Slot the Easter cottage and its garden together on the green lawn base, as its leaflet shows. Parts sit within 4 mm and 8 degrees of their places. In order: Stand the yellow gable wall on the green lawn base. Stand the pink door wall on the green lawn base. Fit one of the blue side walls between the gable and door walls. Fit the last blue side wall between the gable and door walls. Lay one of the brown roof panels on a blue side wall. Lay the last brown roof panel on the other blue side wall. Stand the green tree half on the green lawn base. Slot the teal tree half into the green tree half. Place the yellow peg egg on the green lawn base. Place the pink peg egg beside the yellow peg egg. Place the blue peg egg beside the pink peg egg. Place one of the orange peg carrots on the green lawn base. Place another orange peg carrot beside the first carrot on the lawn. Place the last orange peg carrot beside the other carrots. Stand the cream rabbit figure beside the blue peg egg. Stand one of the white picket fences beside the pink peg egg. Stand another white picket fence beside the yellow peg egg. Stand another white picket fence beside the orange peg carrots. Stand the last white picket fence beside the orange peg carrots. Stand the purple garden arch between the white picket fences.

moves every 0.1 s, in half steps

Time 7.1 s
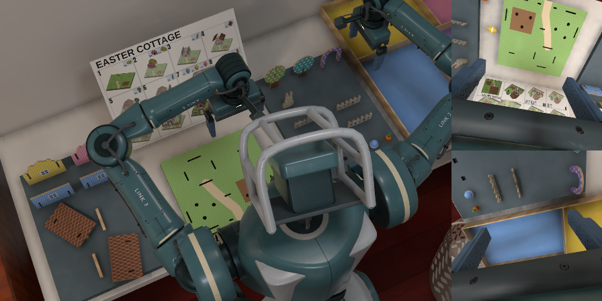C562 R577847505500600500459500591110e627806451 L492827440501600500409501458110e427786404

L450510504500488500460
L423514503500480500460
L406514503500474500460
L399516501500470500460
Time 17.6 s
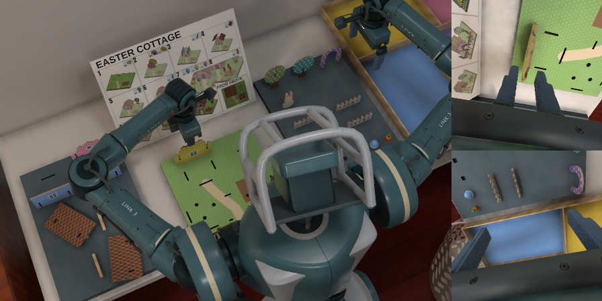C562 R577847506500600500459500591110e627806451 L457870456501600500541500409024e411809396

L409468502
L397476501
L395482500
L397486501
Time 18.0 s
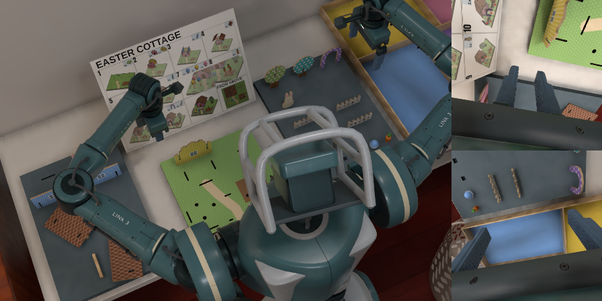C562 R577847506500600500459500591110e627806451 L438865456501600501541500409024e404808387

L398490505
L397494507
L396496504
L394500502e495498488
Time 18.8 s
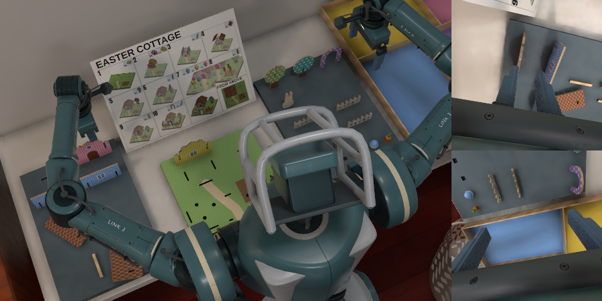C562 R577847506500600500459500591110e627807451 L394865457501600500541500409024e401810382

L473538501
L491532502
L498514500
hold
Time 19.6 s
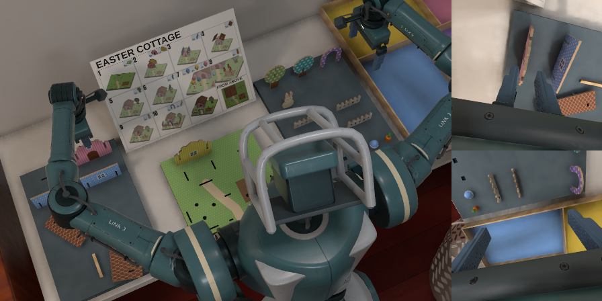C562 R577847506500600500459500591110e627807451 L388873457500600501541500409024e401814383

L497550503
L499552504
L499546504
L498534501
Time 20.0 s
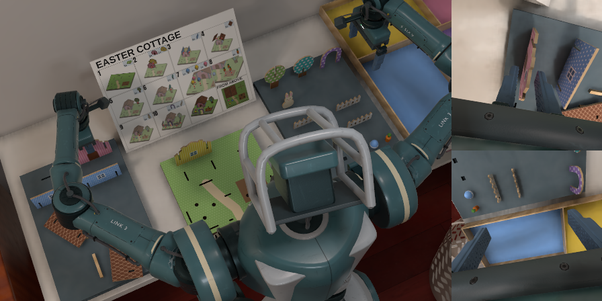C562 R577847506500600500459500591110e627807451 L388884458501600500541500409024e402819385

L498518500
hold
hold
L500498500500500500476
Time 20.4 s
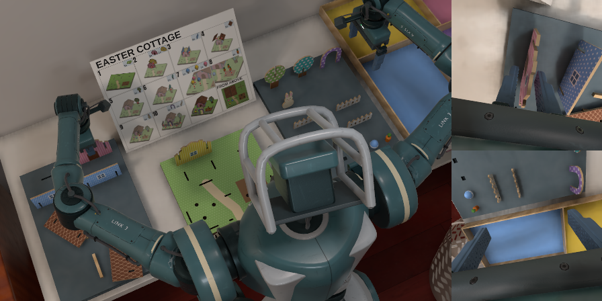C562 R577847506500600500459500591110e627807451 L387887458500600501541500409024e402820385

hold
L500500500
hold
hold
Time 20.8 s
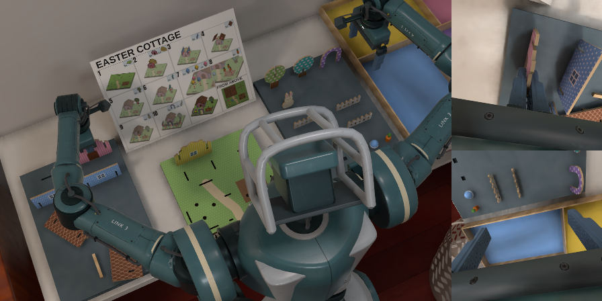C562 R577847506500600500459500591110e627807451 L387886458501600500541500409004e402820385

hold
L500498502
L500486502
L501470502
L506450501
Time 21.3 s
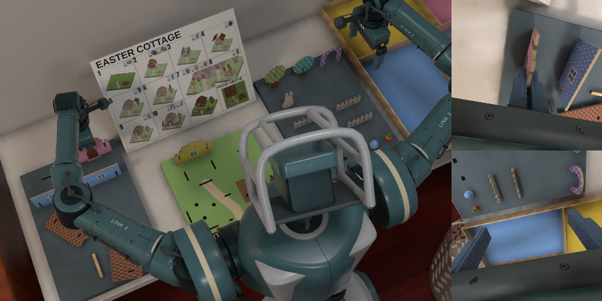C562 R577847506500600500459500591110e627807451 L388883458501600500541500409003e402818385

L514436495
L540424489
L568422484
L586434479e492460475
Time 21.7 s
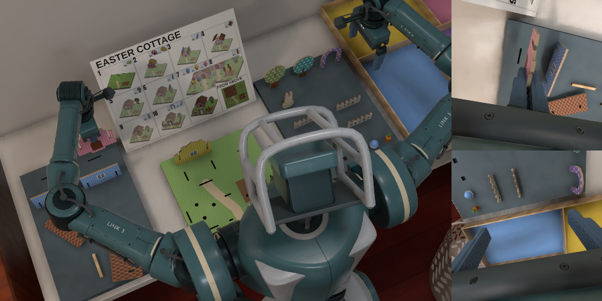C562 R577847506500600500459500591110e627807451 L396867456500600501541501409003e400811380

L595452475e494470482
L598470473
L600482472
L602490470
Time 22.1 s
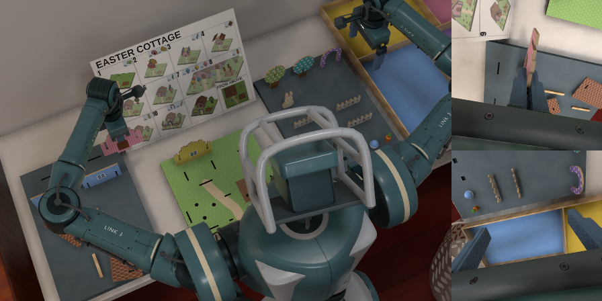C562 R577847506500600500459500591110e627806451 L414860451500600501541501409003e399807377

L607494469
L610502472
L612510475
L608520474e516494533
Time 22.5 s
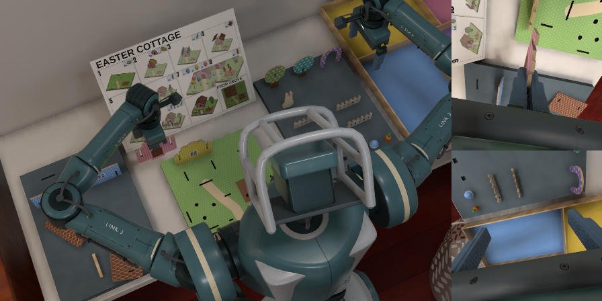C562 R577847506500600500459500591110e627806451 L438859445500600501541501409003e401806380

L601530474
L593542474
L585554476
L565564481
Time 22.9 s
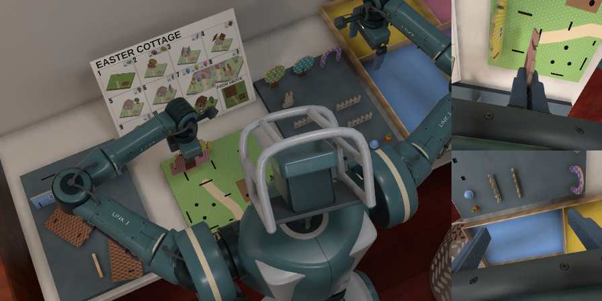C562 R577847506500600500459500591110e627806451 L460867439500600501541501409003e405807389

L547568485
L525558492
L509544496502500500500
L500524500
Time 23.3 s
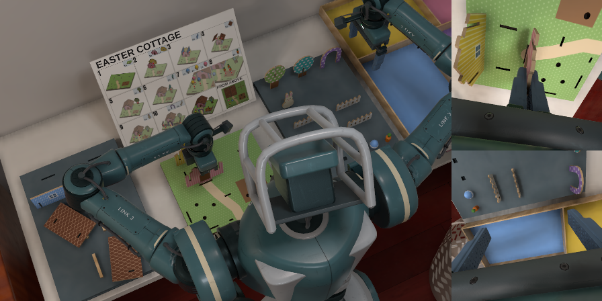C562 R577847506500600500459500591110e627806451 L468880437500600501541500409003e408814393

hold
hold
hold
L500506502
L501512504
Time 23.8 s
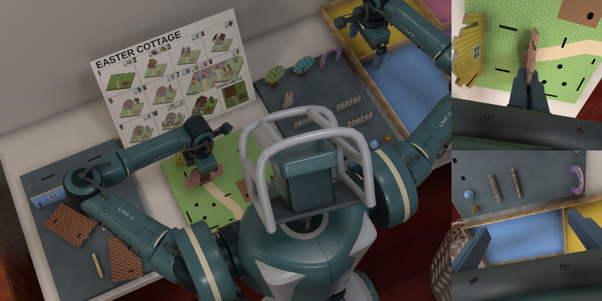C562 R577847506500600500459500591110e627806451 L468883437500600501541501409003e408814393

L501512502
L503506497
L504504493
L504504491
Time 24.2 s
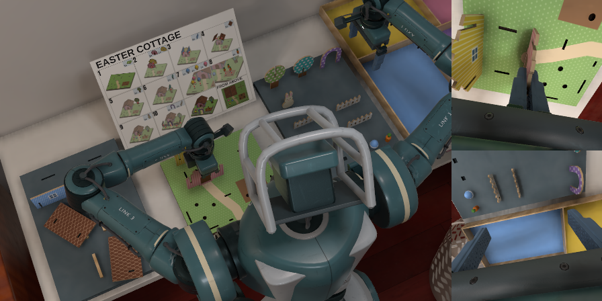C562 R577847506500600500459500591110e627806451 L468884437500600502541502409003e408815394

L503506497
L500510498
L500514502
L497514503
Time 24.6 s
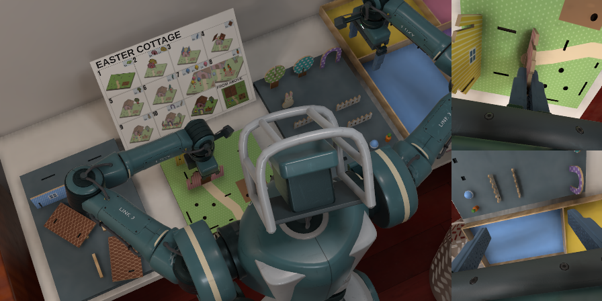C562 R577847506500600500459500591110e627806451 L468886437500600502541502409003e408816394

hold
hold
hold
L500506502500500500515
hold
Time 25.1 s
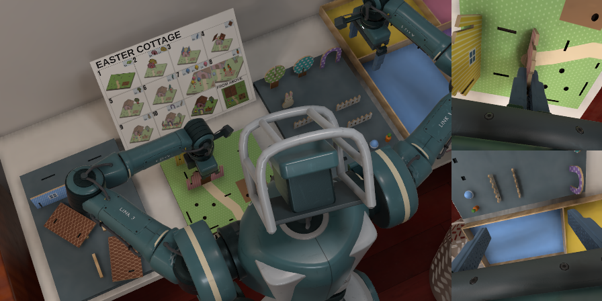C562 R577847505500600500459500591110e627806451 L468886437500600501541501409003e408817394

hold
L500502500
hold
hold
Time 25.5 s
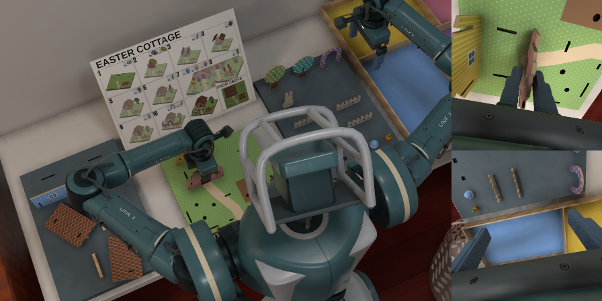C562 R577847506500600500459500591110e627806451 L468887437500600501541501409018e408817394

Re500502500 L500486500e500486500
L498464501e499472498
L498444501
L500432502
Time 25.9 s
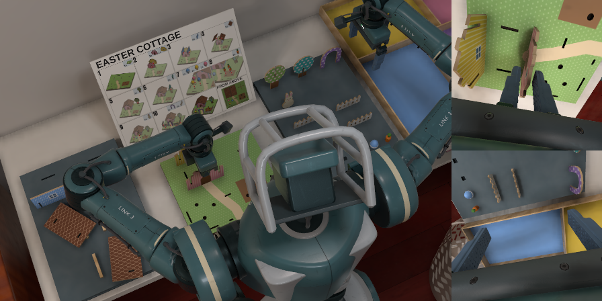C562 R577847506500600500459500591110e627806451 L468880437500600501541501409018e408812393

L487436503500500500506
L461450500
L434466502
L410476506
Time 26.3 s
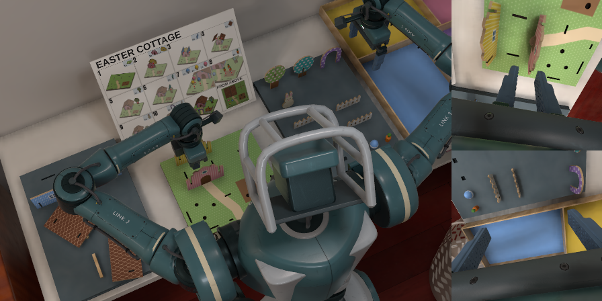C562 R577847506500600500459500591110e627806451 L460869438500600501541501409024e404807387

L400484505
L396490502
L397498499
L399502499
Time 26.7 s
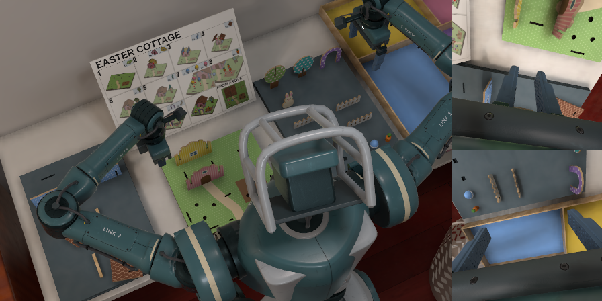C562 R577847506500600500459500591110e627806451 L440866438501600501541501409024e398808374

L397508501
L394512504
L394518504
L396522504500498500500e496502483
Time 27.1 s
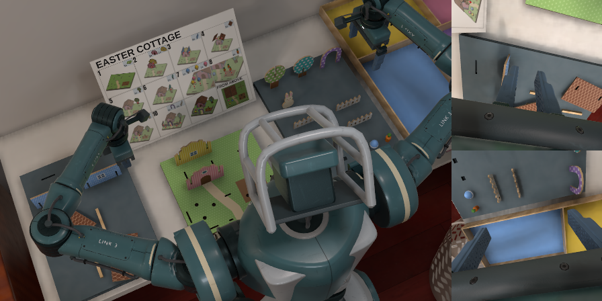C562 R577847506500600500459500591110e627806451 L417868439501600501541501409024e395811365

L406528505e497506487
L420534505
L446542503
L473542501
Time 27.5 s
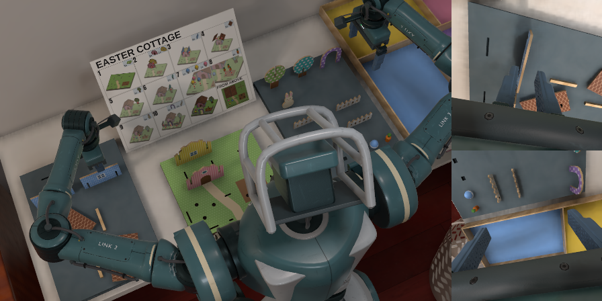C562 R577847506500600500459500591110e627806451 L397877439501600501542500409024e395813364

L492530500
L498514500
hold
hold
hold
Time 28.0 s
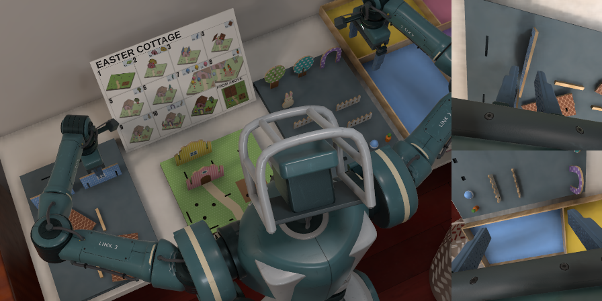C562 R577847506500600500459500591110e627806451 L396881439501600501542501409024e395815364

L502520500
L502540500
L500552500
L498552501
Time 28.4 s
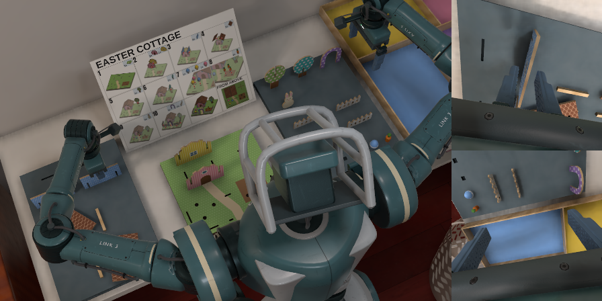C562 R577847506500600500459500591110e627806451 L396888440501600501542501409024e395818365

L498542501
L500530500500500500476
L500514500
hold
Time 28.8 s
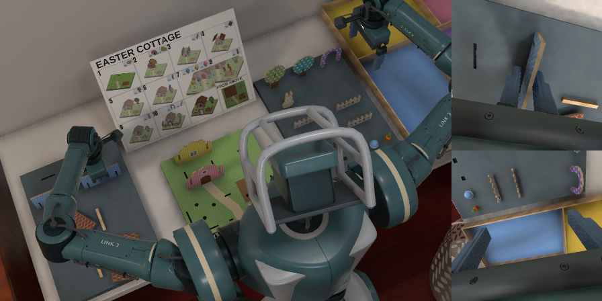C562 R577847506500600500459500591110e627806451 L396895440501600501542500409018e395820366

L500500500
hold
hold
L500498502
L500488502
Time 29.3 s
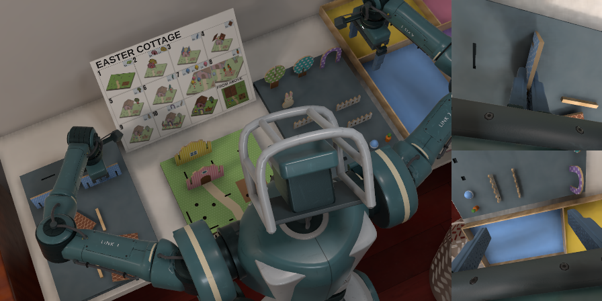C562 R577847506500600500459500591110e627806451 L396895439501600501542500409003e395820366

L502474500
L506456501500498500500
L516448502500494500500
Re500502500 L544446507500480500500e501474504
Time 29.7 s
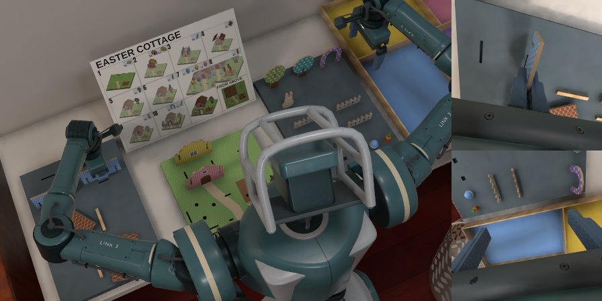C562 R577847506500600500459500591110e627806451 L397886440501600501544501410003e395817365

L569448511500464500500
L584450511498452500500
L588452510498446500500
L588460512500444500500
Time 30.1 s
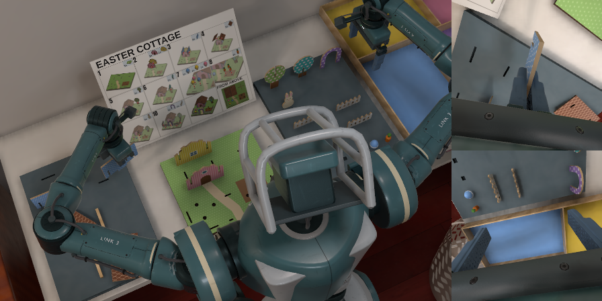C562 R577847506500600500459500591110e627807451 L414875442500600501571500430003e396812369

L585468513500444500500
L584474511499444498500
L584476511500442498500e517482539
L586480512500442500500e522476545
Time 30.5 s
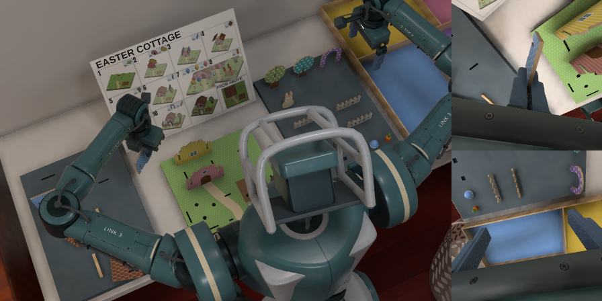C562 R577847506500600500459500591110e627807451 L433869444500600501594500466003e399809377

L588482512500444500500
L592484513500444500500
L593488515500444500500
L595490516500444498500
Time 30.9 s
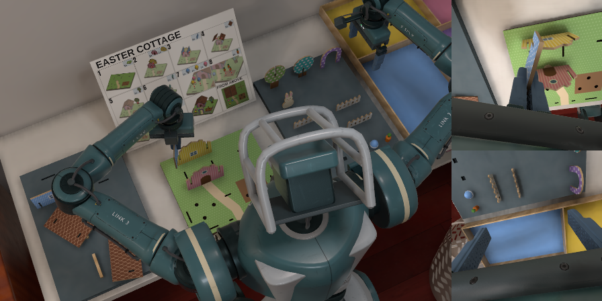C562 R577847506500600500459500591110e627807451 L453865447499600501600501508003e406805389

L595492518500446498500
L579502514500458500500
L560514509500470500500
L536528505500484498500
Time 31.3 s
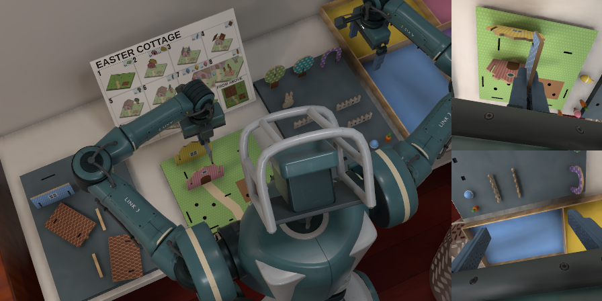C562 R577847506500600500459500591110e627807451 L470866450499600500592501539003e415804400

L519538505
L510540502
L502534499
L500522498
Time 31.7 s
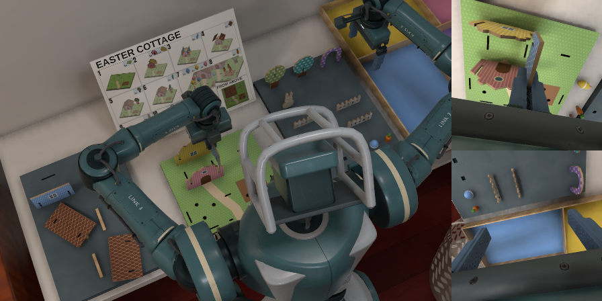C562 R577847506500600500459500591110e627807451 L473873450500600500591500541003e416809403

hold
L500500500
hold
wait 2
L501506502500498502500
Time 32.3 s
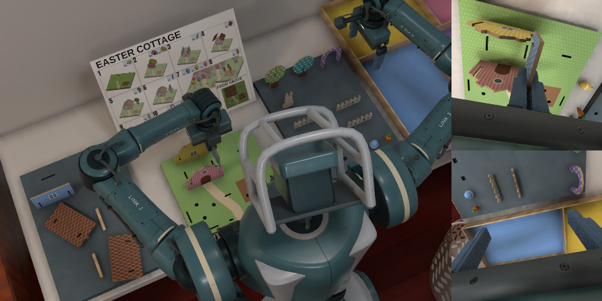C562 R577847506500600500459500591110e627807451 L473875450500600501591500541003e416809403

L501512502
L500512502
L496508499
L494506499
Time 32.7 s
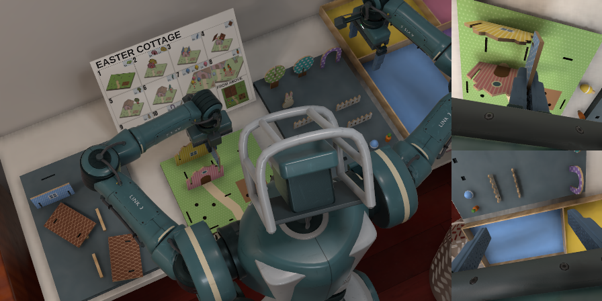C562 R577847506500600500459500591110e627807451 L473877450499600500591501542003e417810403

L496504499
L498510500
L500518500
L500522500e503502503
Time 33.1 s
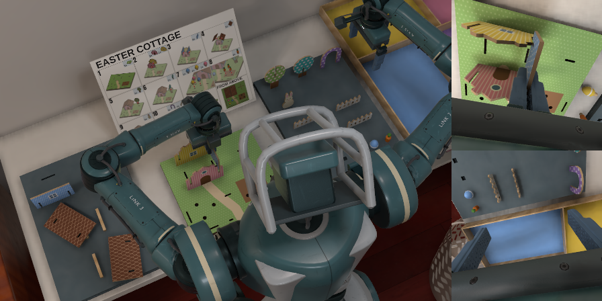C562 R577847506500600500459500591110e627807451 L473880450499600500591501542003e417811403

L500524500
L500526500
L500528500
L500524500
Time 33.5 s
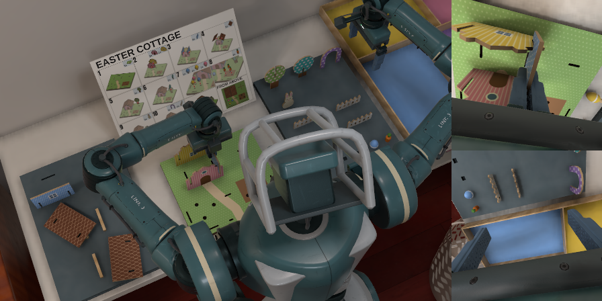C562 R577847506500600500459500591110e627807451 L473886450499600500591501542003e417813404

L500516498
L503508495
L504502493
L504502493
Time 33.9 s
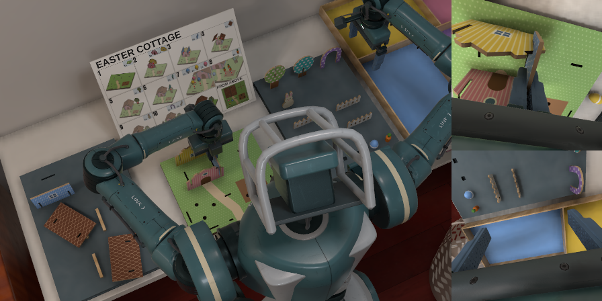C562 R577847506500600500459500591110e627807451 L473887449499600501591501542003e417814404

L504502493
hold
L500502500
L497502505
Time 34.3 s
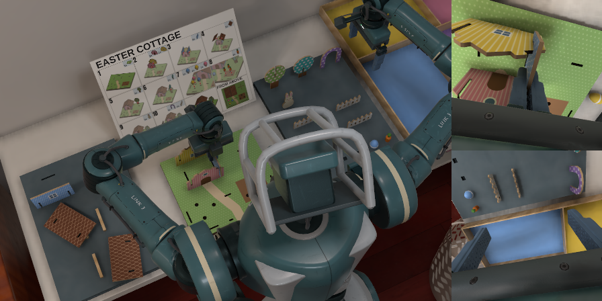C562 R577847506500600500459500591110e627807451 L473888449499600501591501542003e417814404

L496502507
hold
L500500502
hold
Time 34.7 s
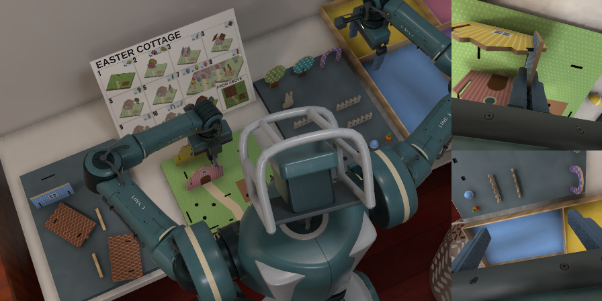C562 R577847506500600500459500591110e627807451 L473888450499600500591501542003e417815404

hold
L500512500
L500522500
L500522498
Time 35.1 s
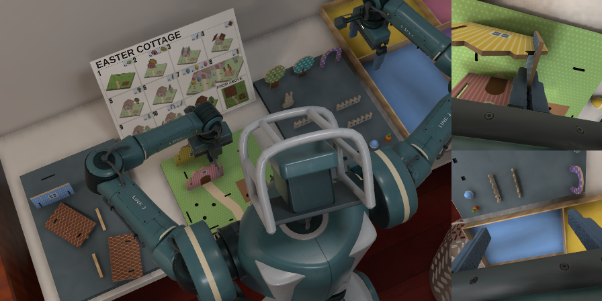C562 R577847506500600500459500591110e627807451 L473891450499600500591501542003e417816404

L500516498
L504510501
L505504503
L505504503
